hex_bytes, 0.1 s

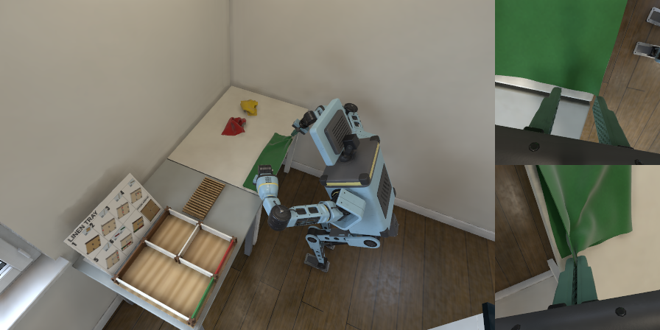R 385 1341 1423, -38 91 17, -83 -42 38, 2. L 140 1361 924, 0 100 0, 91 0 -42, 43. Base. Camera 2191, 3 77 64, 100 -4 0

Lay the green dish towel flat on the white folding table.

800800800800800800F428278048068008008009D0800800800
